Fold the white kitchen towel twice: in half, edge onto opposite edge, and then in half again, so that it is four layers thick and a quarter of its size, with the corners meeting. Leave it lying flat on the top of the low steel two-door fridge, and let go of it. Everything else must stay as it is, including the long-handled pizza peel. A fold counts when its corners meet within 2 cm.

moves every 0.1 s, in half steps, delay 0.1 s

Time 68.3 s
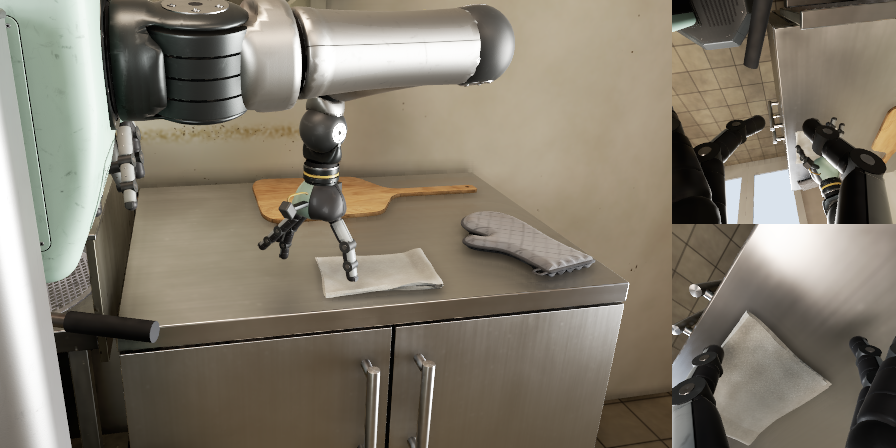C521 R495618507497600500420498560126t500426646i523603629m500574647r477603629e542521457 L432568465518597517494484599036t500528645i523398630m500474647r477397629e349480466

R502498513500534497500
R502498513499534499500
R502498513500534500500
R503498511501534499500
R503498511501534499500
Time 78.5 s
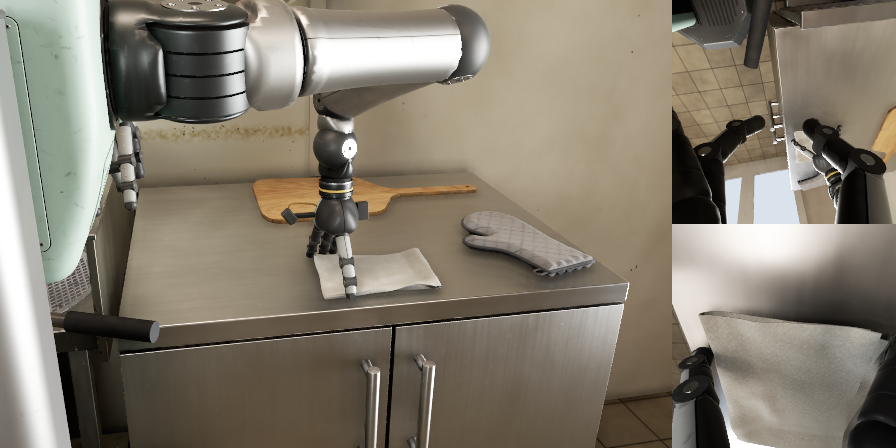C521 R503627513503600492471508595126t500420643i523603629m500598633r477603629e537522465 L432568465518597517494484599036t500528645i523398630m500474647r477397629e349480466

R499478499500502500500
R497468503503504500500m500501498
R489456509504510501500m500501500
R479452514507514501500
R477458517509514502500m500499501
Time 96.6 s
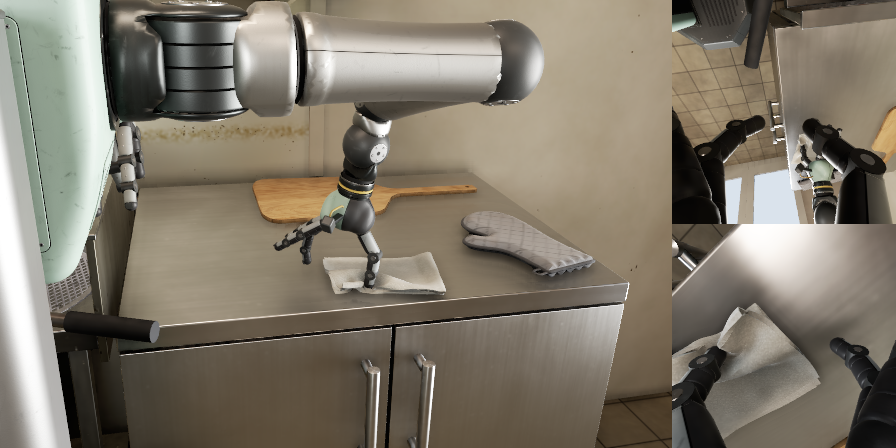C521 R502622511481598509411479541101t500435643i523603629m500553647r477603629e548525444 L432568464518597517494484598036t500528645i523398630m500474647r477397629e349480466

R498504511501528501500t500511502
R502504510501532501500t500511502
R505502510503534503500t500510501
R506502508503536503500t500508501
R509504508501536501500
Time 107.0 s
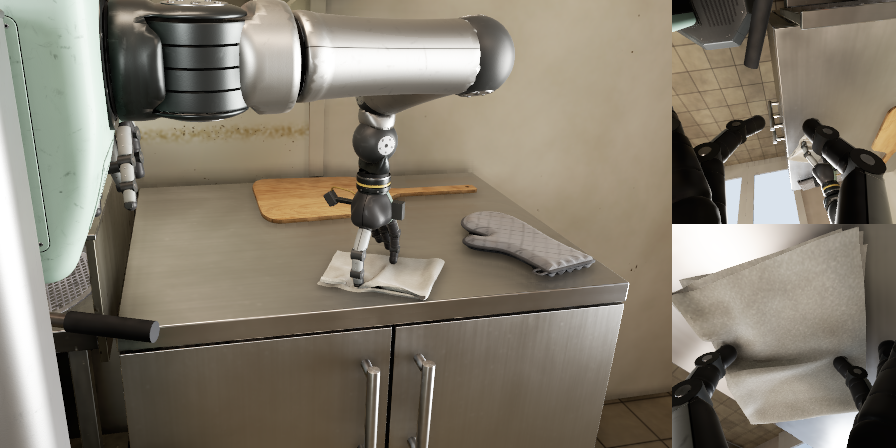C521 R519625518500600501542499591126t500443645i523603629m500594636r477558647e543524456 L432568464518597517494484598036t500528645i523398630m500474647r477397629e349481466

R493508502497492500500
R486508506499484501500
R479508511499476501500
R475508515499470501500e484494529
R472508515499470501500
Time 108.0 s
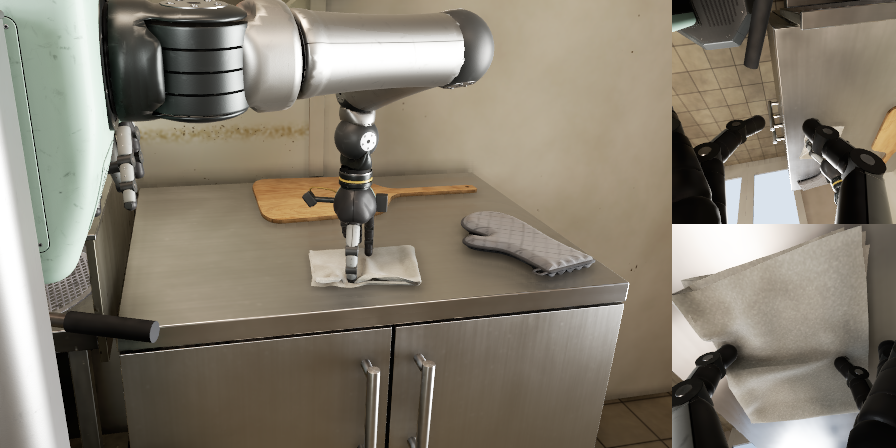C521 R511625524501600501509499600126t500444645i523603629m500594636r477559646e539523462 L432568465518597517494484599036t500528645i523398630m500474647r477397629e349481466

R503498494517510499500
R507498493517520499500
R511500491513528498500
R512502492508532500500
R514504494504534498500
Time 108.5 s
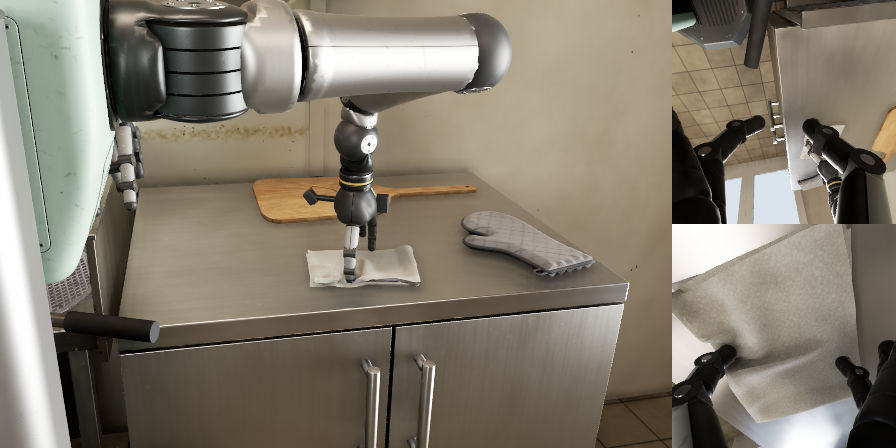C521 R513624523503599511524489596126t500443644i523603629m500594636r477561647e543524456 L432568464518597517494484598036t500528645i523398630m500474647r477397629e349481466

R515506492500534500500
R511508494496528502500
R507508495494520503500
hold
R500504497
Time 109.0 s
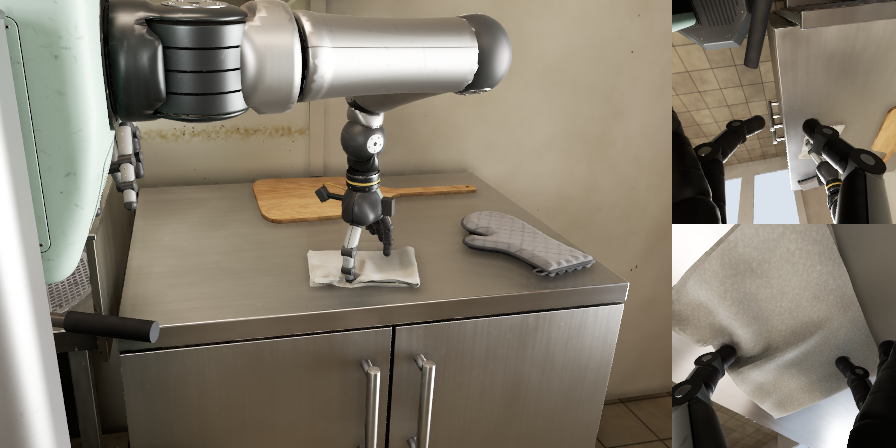C521 R516624522503600506546494588126t500443644i523603629m500594636r477561647e542524457 L432568465518597517494484599036t500528645i523398630m500474647r477397629e349481466

hold
hold
R500508497496500502500
R500512500489500506500
R500510500492500503500
hold
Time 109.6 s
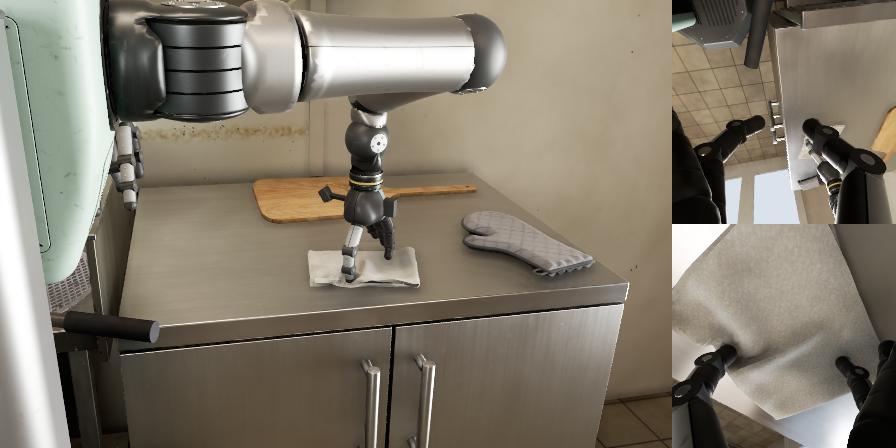C521 R516625523500600500547500588126t500443645i523603629m500594636r477561646e540524460 L432568464518597517494484598036t500528645i523398630m500474647r477397629e349481466

hold
hold
Rr500500502
hold
Rr500501501
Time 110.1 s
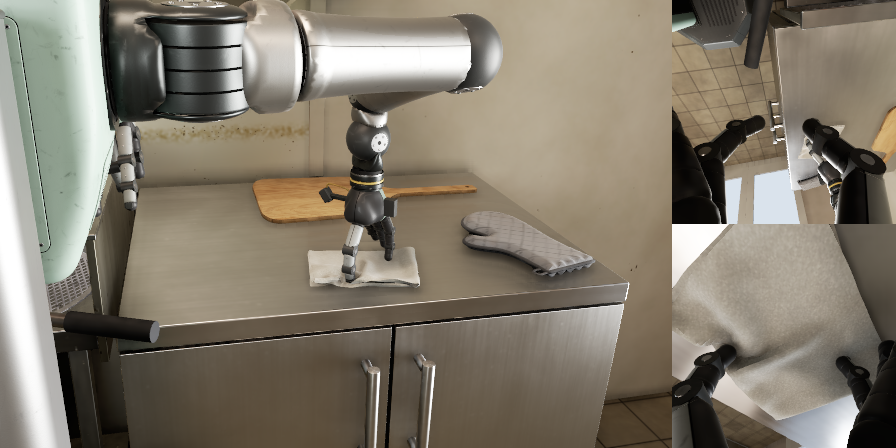C521 R516625522500600500547500588126t500443645i523603629m500594636r477562647e540524460 L432568464518597517494484598036t500528645i523398630m500474647r477397629e349481466

Rr500503500
hold
Rr500503500
Rr500503500
Rr500503500
Rr500503500
Rr500503500
Rr500504500
hold
Rr500504499
Rr500505499
hold
R500502494507500495500
R500498494514500494500r500505499
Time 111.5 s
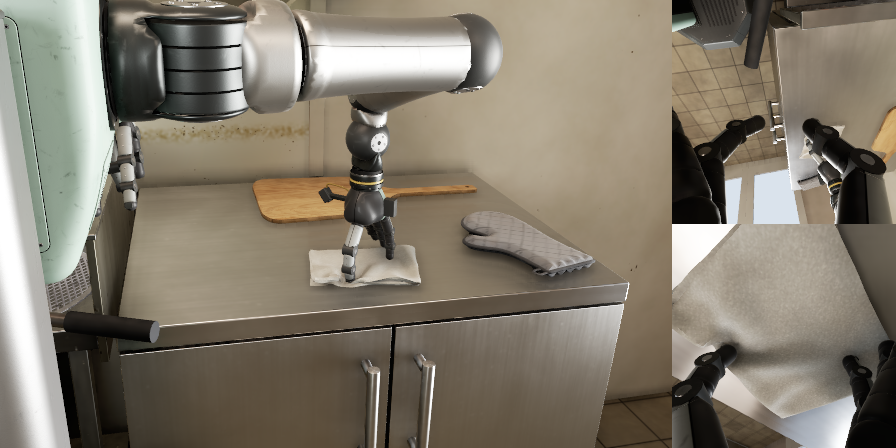C521 R516625522501600500547499589126t500443645i523603629m500594636r477570647e541524459 L432568465518597517494484599036t500528645i523398630m500474647r477397629e349481466

R497496494518496492500r500505499
R494496495518494492500r500504499
R496500496511496494500
R499502499506498497500
R499504499
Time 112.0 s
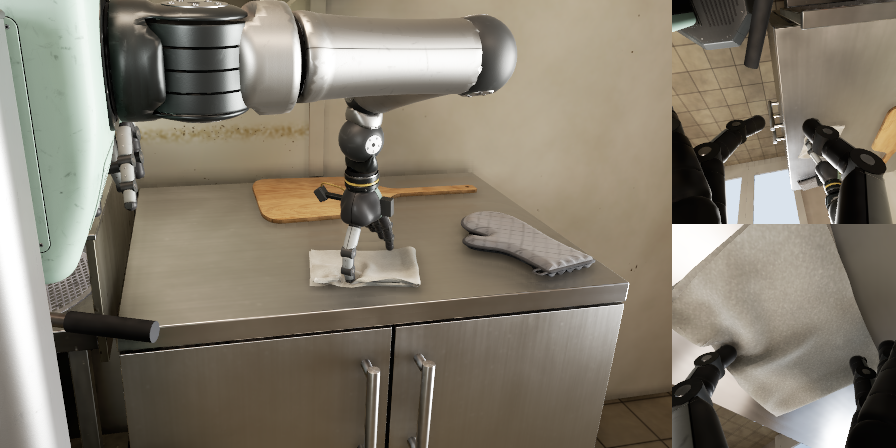C521 R515623522505599511544488589126t500443644i523603629m500594636r477576646e543524455 L432568464518597517494484598036t500528645i523398630m500474647r477397629e349481466

hold
Ri500497503r500508496
Ri500489509r500512494
Rr500512494
Ri500489508r500512493
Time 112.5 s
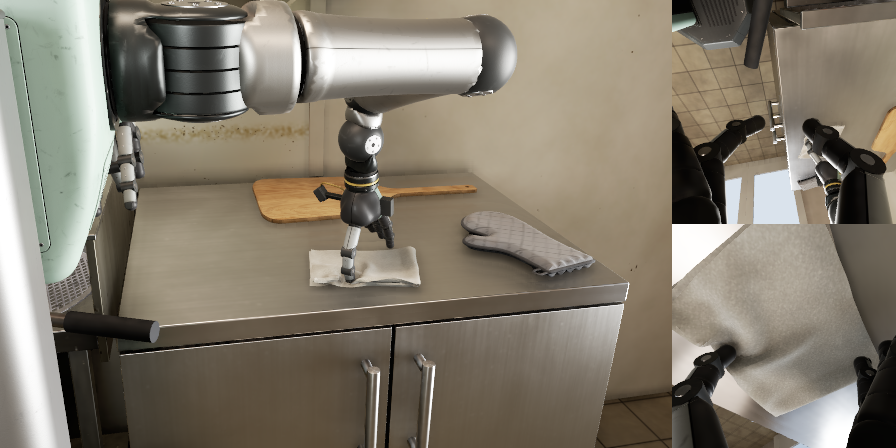C521 R515623522505599511543488589126t500443644i523597634m500594636r477584642e543524454 L432568464518597517494484599036t500528645i523398630m500474647r477397629e349481466

Ri500488508r500509494
Ri500489506r500506496
Ri500491505
Ri500494503
Ri500494503
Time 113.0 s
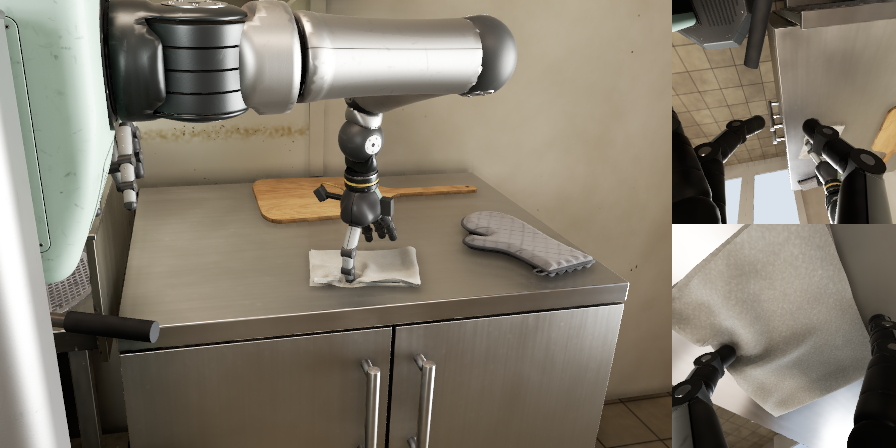C521 R515623522505599511543488589126t500443644i523582644m500594636r477594636e543524454 L432568464518597517494484599036t500528645i523398630m500474647r477397629e349481466

Ri500495502
hold
Ri500497501
Ri500496501
R497504497503498497500
R496504499503492497500i500496501
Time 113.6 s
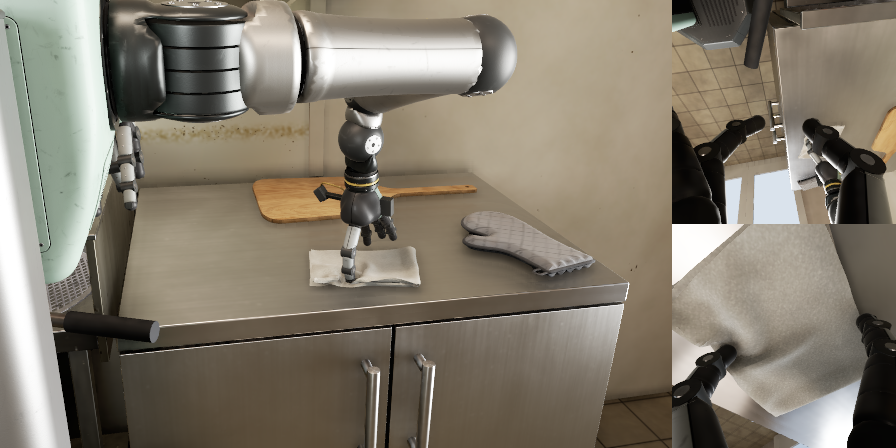C521 R515623522505599511543488589126t500443645i523573647m500594636r477595635e543524455 L432568464518597517494484599036t500528645i523398630m500474647r477397629e349481466

R493504499504484498500i500496501
R492504500503482500500i500496501
R492504500501482499500i500496501
R490504499503480497500i500497500
R490504499504480498500i500497500
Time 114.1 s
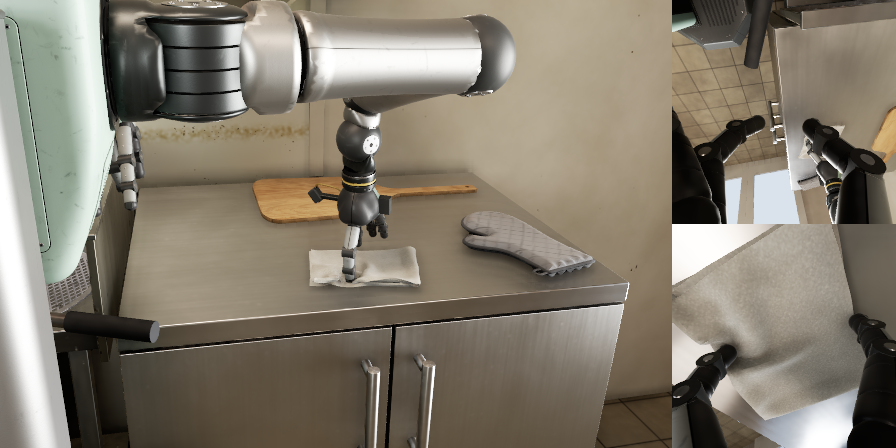C521 R513623523504599512528487595126t500443645i523568648m500594636r477595635e543524455 L432568465518597517494484599036t500528645i523398630m500474647r477397629e349481466

R491504498503482500500i500497500
R491506498501482499500i500496500
R490504499501480499500i500496500
R493504499503482500500i500496500
Ri500495500
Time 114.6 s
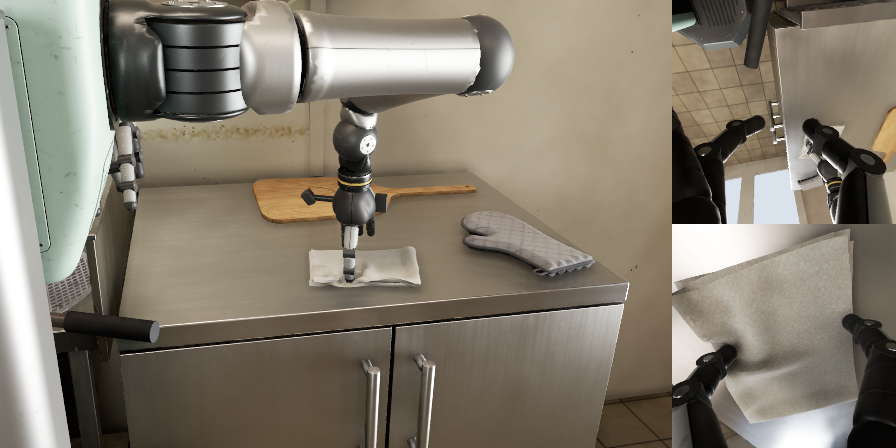C521 R511623524501599512512488599126t500443645i523562648m500594636r477595635e543524455 L432568465518597517494484599036t500528645i523398630m500474647r477397629e349481466

R498504496i500495500
Ri500495500
Ri500495500
Ri500496500
Ri500496499
Ri500496499
Ri500496499
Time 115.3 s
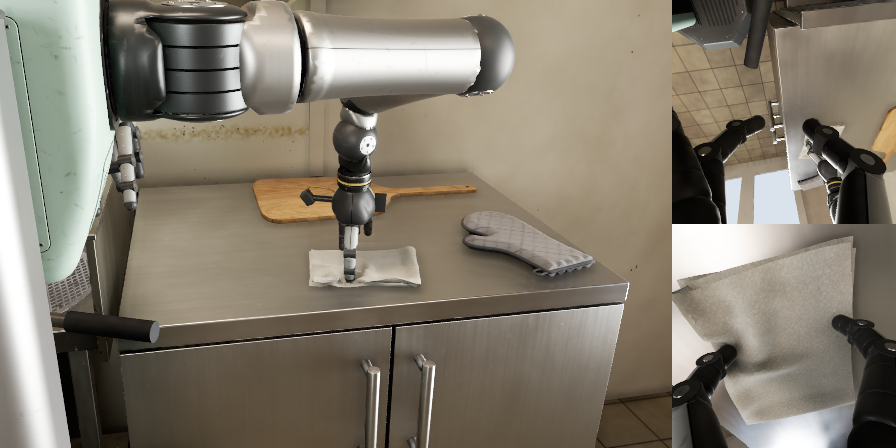C521 R511623524501599513511487599126t500444645i523551647m500594636r477595635e543524455 L432568465518597517494484599036t500528645i523398630m500474647r477397629e349481466

Ri500496499
hold
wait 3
R501508499493500499500e491492522
R500514500484500499500
R500514503484500499500
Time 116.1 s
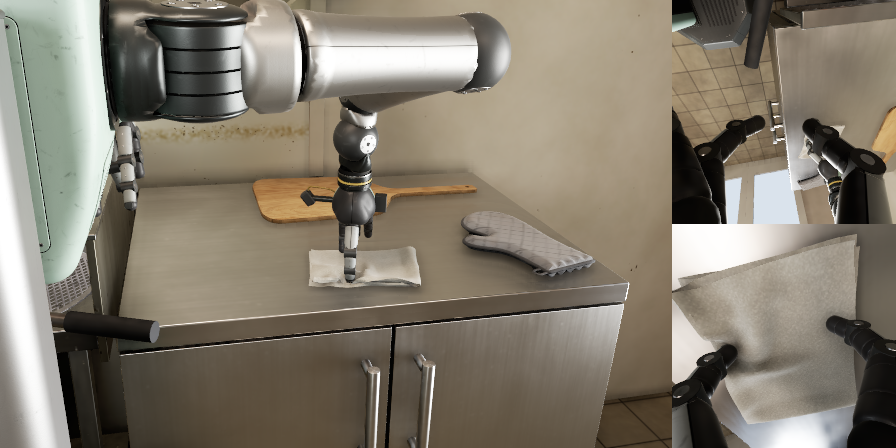C521 R511624524501600506511494599126t500444645i523548647m500594636r477595635e540523460 L432568464518597517494484598036t500528645i523398630m500474647r477397629e349481466

R500510500489500501500
hold
R500506494500500500500
hold
hold
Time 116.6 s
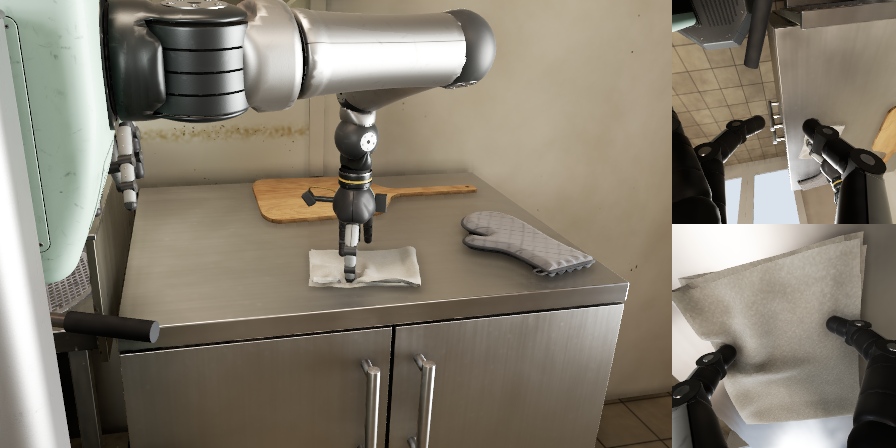C521 R511625524500600501511499599126t500443645i523548646m500594636r477595635e539523463 L432568464518597517494484598036t500528645i523398630m500474647r477397629e349481466

Ri500507500
Ri500508500
hold
Ri500506500
Ri500506500
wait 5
R500504497501500499500
hold
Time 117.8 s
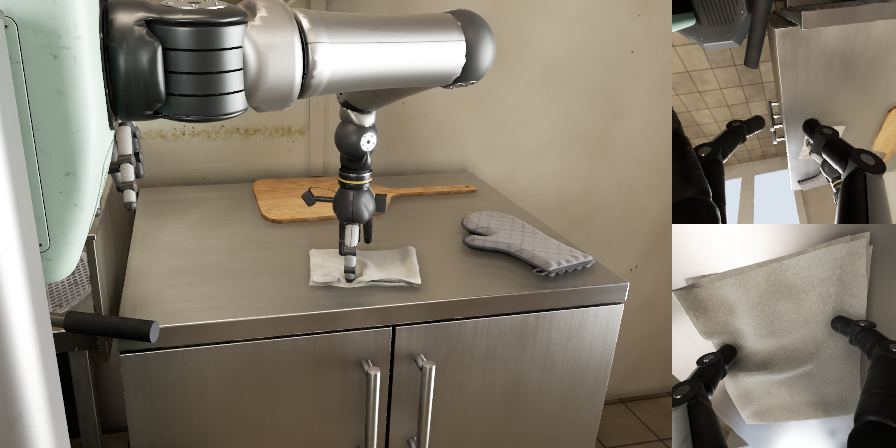C521 R511625524500600501511499599126t500444645i523552646m500594636r477595635e539523463 L432568464518597517494484598036t500528645i523398630m500474647r477397629e349481466

Ri500505500
Ri500505500
hold
hold
Ri500505500
hold
Ri500505500
R500504497501500499500i500505500
hold
Ri500505500
Ri500505500
hold
Ri500506500
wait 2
R500504497501502499500i500506500
hold
R501504499503502500500i500506500
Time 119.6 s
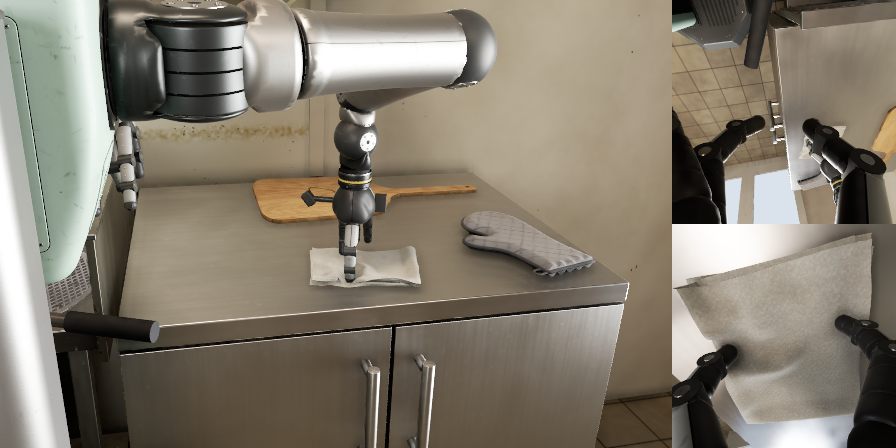C521 R511625524500600502511498599126t500444645i523556647m500594636r477595635e539523462 L432568464518597517494484598036t500528645i523398630m500474647r477397629e349481466

Ri500507499
Ri500507499
hold
hold
R501496496i500502500
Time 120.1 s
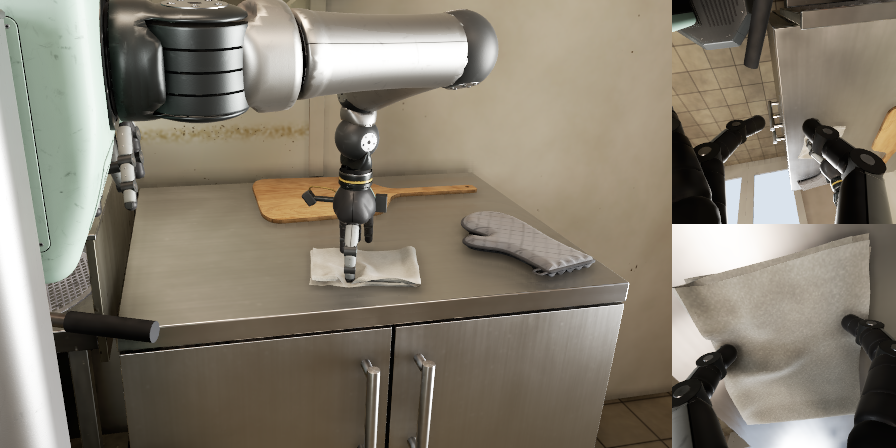C521 R511625524500600502512498599126t500444645i523562647m500594636r477595635e539523462 L432568465518597517494484599036t500528645i523398630m500474647r477397629e349481466

R498486496
R494472497
R489462501501498499500
R476468505499492499500
R460478512496484499500
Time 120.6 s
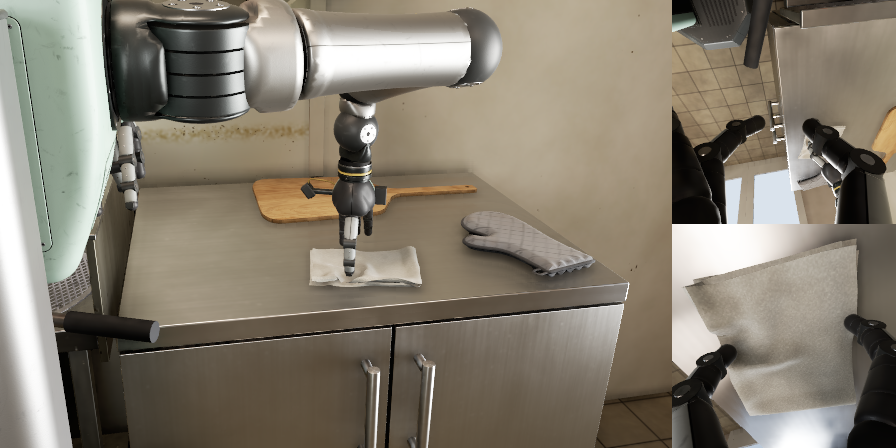C521 R510619524500600503511497599126t500443645i523564647m500594636r477595635e539522462 L432568465518597517494484599036t500528645i523398630m500474647r477397629e349480466

R444488517496482499500
R433494520497482500500
R427498518499482501500
R426500513500480500500
R424504512500480500500e457492547
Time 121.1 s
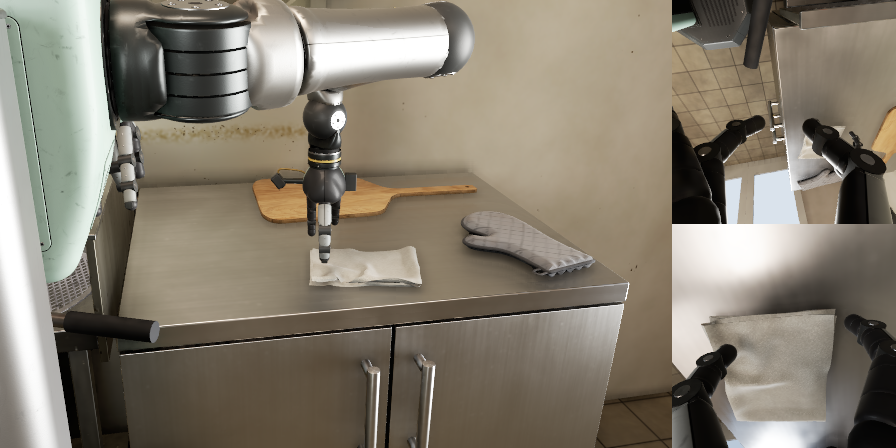C521 R493618529500600500494500600126t500443645i523564647m500594636r477595635e530521474 L432568465518597517494484599036t500528645i523398630m500474647r477397629e349480466

R428506510500482500500e457496545
R455504508e476502527
Re488502510
hold
hold
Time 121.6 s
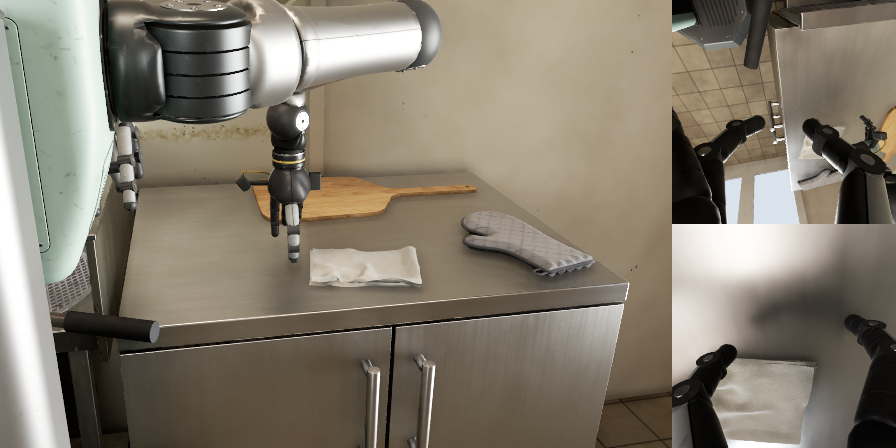C521 R481619532501600500484500599126t500443645i523564647m500594636r477595635e524520479 L432568465518597517494484599036t500528645i523398630m500474647r477397629e349480466

hold
hold
R507494493500488500500
R518490486501478501500
R526488483501472501500
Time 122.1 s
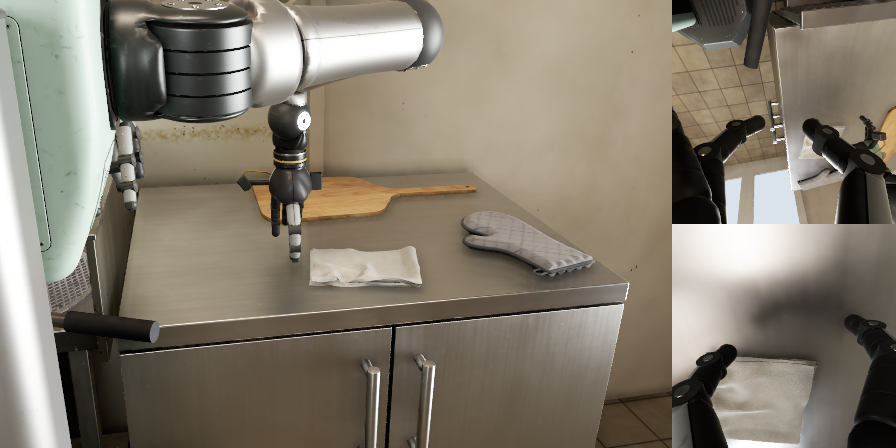C521 R483619531500600500478500598126t500443645i523564647m500594636r477595635e527520477 L432568465518597517494484599036t500528645i523398630m500474647r477397629e349480466

R529486480500468500500
R529488480499466501500
R530490482499466501500
R529492480500466500500
R529492480501464501500
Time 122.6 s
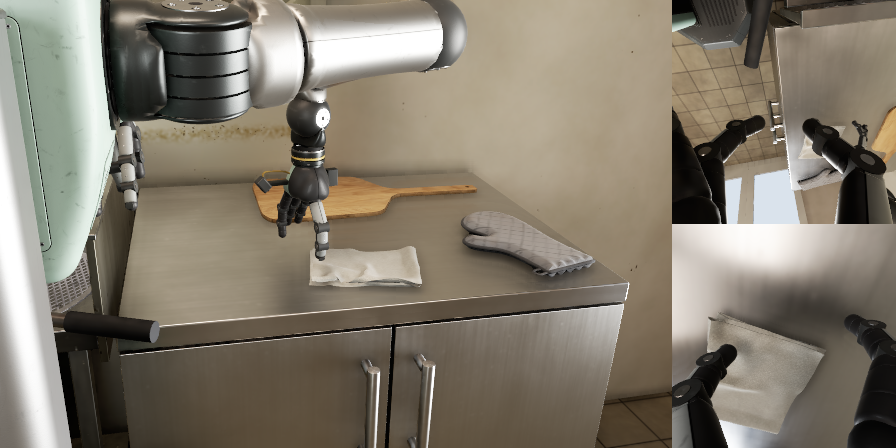C521 R491616526499600500449500586126t500443645i523564647m500594636r477595635e533519470 L432568465518597517494484599036t500528645i523398630m500474647r477397629e349480466

R530494479501466501500
R530496479500466500500
R529498480500466500500
R530500482500466500500
R532502480500466500500
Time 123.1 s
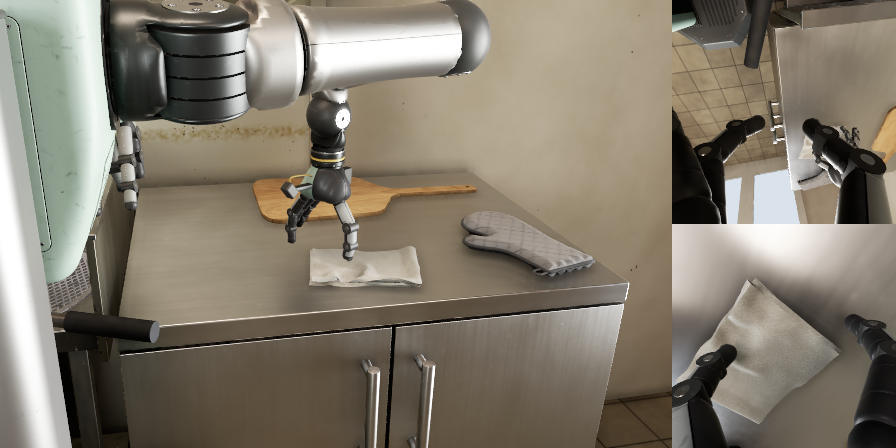C521 R499615522498600500424498565126t500443645i523564647m500594636r477595635e539520463 L432568465518597517494484599036t500528645i523398630m500474647r477397629e349481466

R530502479501466501500
R529502480501466501500
R529504480500466500500
R530506479500466500500
R529508480501466501500
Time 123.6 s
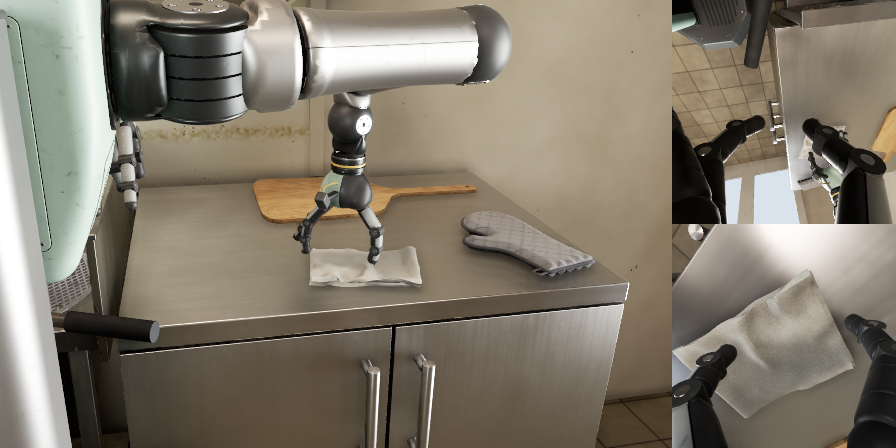C521 R508617517498600500407498537126t500443645i523564647m500594636r477595635e543522455 L432568465518597517494484599036t500528645i523398630m500474647r477397629e349481466

R525508482501470501500
R518506486500478500500
R510502492500488500500
hold
hold
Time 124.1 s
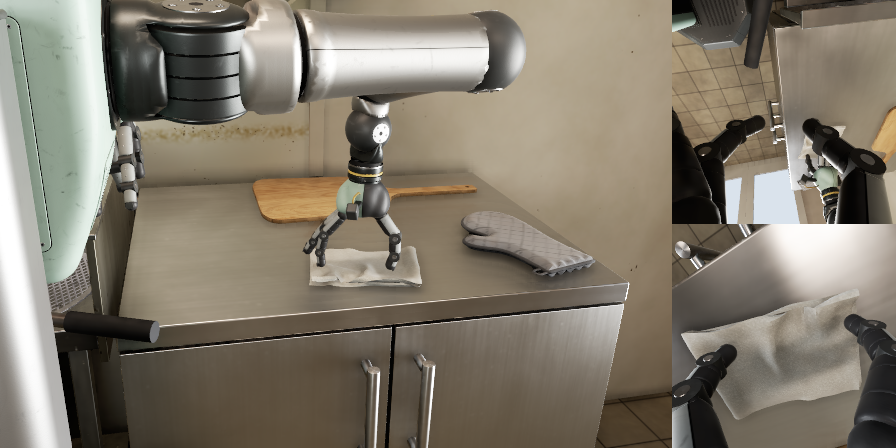C521 R513619514497600500402497517126t500443645i523564647m500594636r477595635e545523451 L432568465518597517494484599036t500528645i523398630m500474647r477397629e349481466

hold
R508498500500512500500
R519498503500524500500
R527500506500532500500
R529500507500536500500
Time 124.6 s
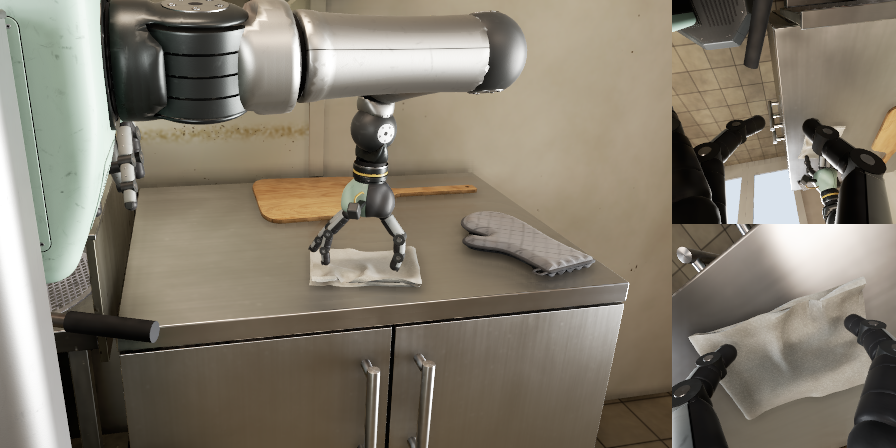C521 R517619515496600501405496532126t500443645i523564647m500594636r477595635e545523451 L432568465518597517494484599036t500528645i523398630m500474647r477397629e349481466

R527502506501534499500
R523506505501528499500
R514514502500518500500
R504520498
R500520497500500497500
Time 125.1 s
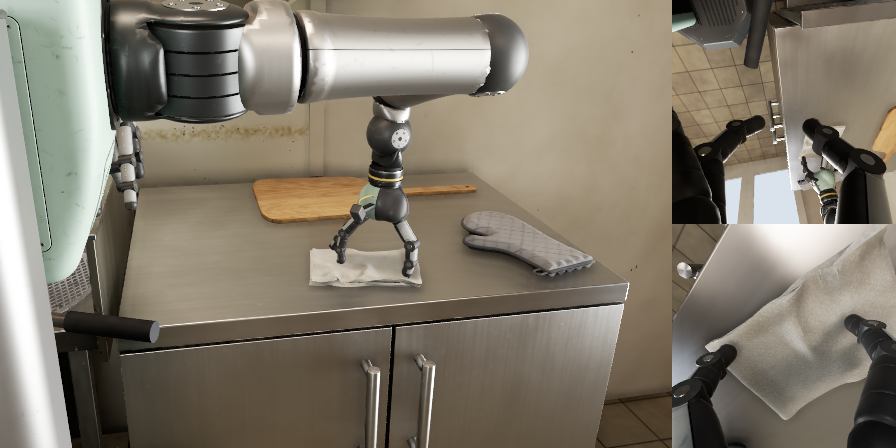C521 R522623516497600501414496551126t500443645i523564647m500594636r477595635e545524451 L432568465518597517494484599036t500528645i523398630m500474647r477397629e349481466

R497514497
R497506497e498496509
Re500494506
R499500499
hold
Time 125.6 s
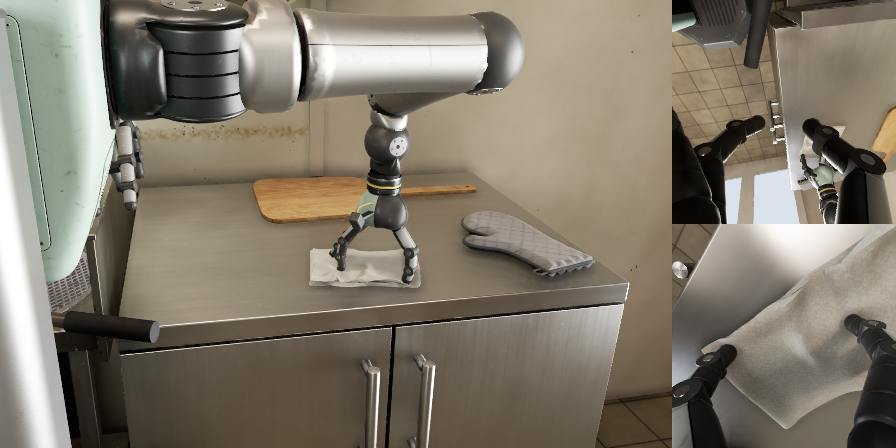C521 R522625516498600501414498551126t500443645i523564647m500594636r477595635e545523452 L432568464518597517494484599036t500528645i523398630m500474647r477397629e349481466

hold
R498500496500500500500
hold
hold
R499500499500500500500i500499502
hold
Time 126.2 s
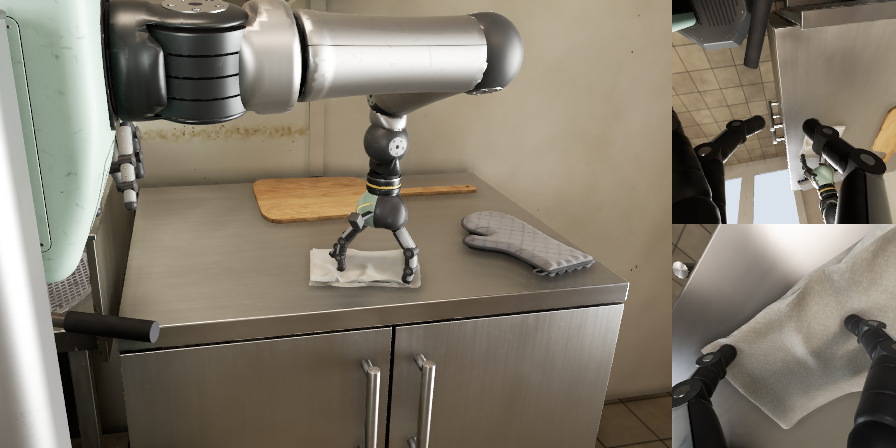C521 R522625516498600501414498551126t500443645i523564647m500594636r477595635e544523453 L432568465518597517494484599036t500528645i523398630m500474647r477397629e349481466

R498500496i500500501
Ri500503500
Ri500504500
hold
Ri500504499
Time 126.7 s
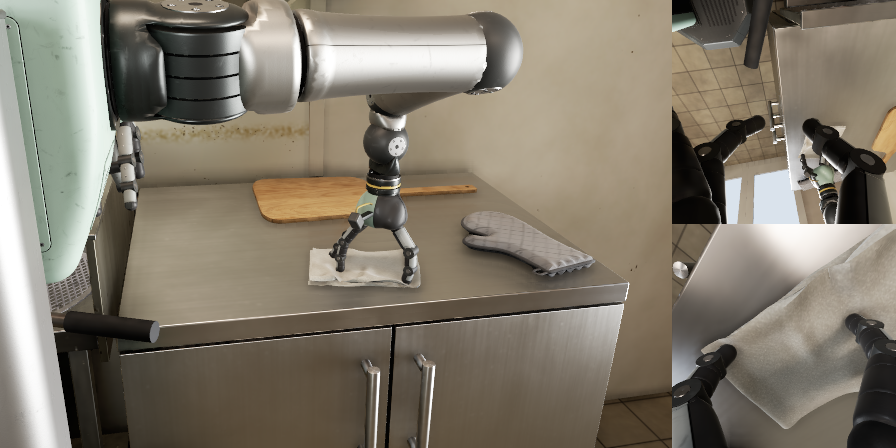C521 R522625516499600500414499551126t500443645i523567648m500594636r477595635e544523453 L432568465518597517494484599036t500528645i523398630m500474647r477397629e349481466

Ri500505499
hold
Ri500504499
hold
Ri500502500
R500498497
R500488497
R499478499
R493470507500498500500
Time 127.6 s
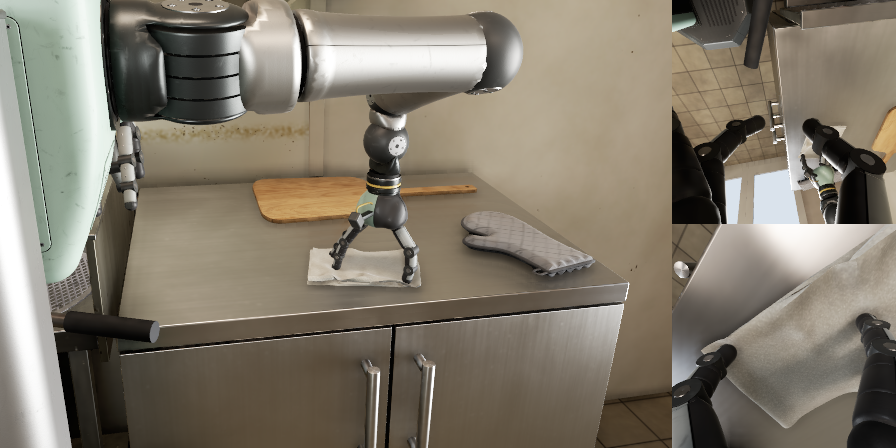C521 R522624516499600500414499551126t500443645i523575647m500594636r477595635e545523452 L432568465518597517494484599036t500528645i523398630m500474647r477397629e349481466

R488466519501494499500
R474472547501488499500
R464484572500484497500
R456496590498480496500e439482596
R456502593500478497500e425486597
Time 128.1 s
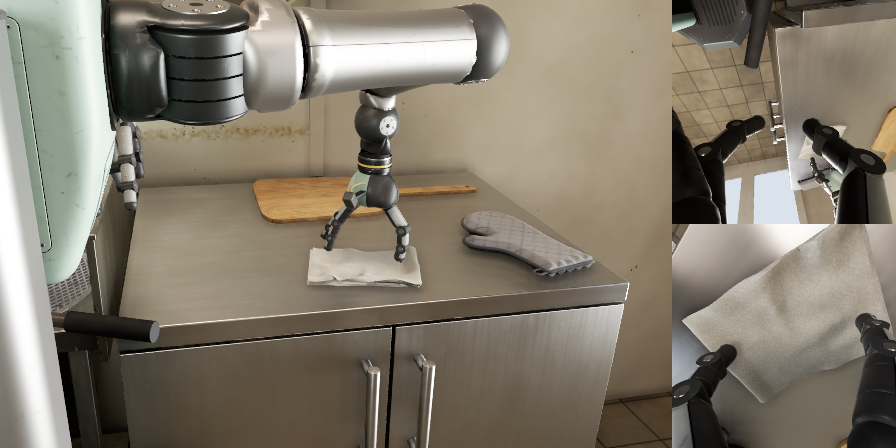C521 R516618529500600500409500542126t500443645i523574647m500594636r477595635e536520466 L432568464518597517494484598036t500528645i523398630m500474647r477397629e349481466

R463502577500482497500
R473504551500488497500
R486502525501492499500
hold
hold
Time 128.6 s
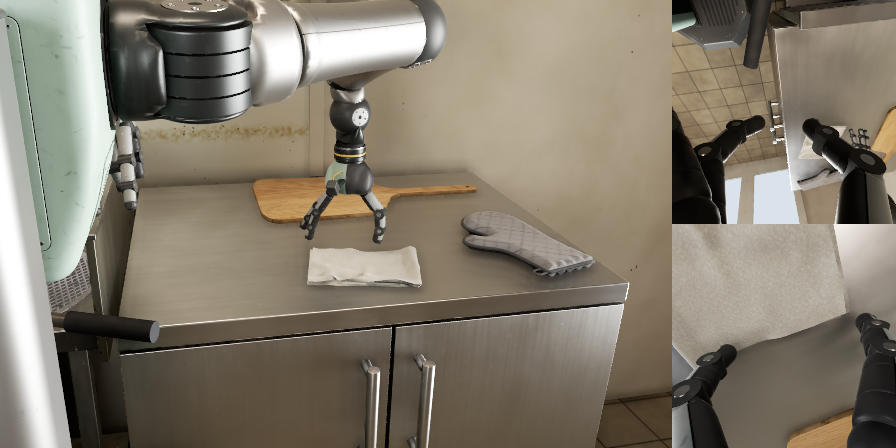C521 R509619544502600500405502530126t500443645i523574647m500594636r477595635e526519478 L432568465518597517494484599036t500528645i523398630m500474647r477397629e349480466

hold
R499508499 L497498497500502500500
R499518499
R500520497500500497500
R500516497
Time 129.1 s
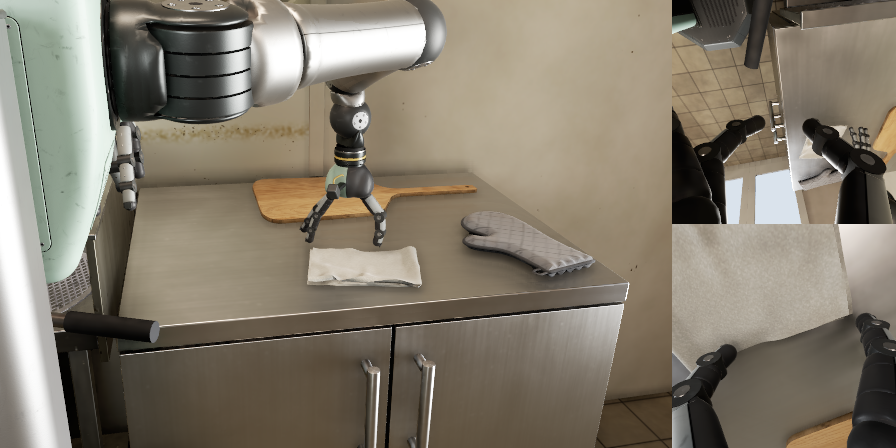C521 R509622544502600500405502530126t500443645i523574647m500594636r477595635e525520479 L432568464518597517495484599036t500528645i523398630m500474647r477397629e349480466

R500514497
R498510496
R497506497
L499500499
R500500497500500497500i500499500
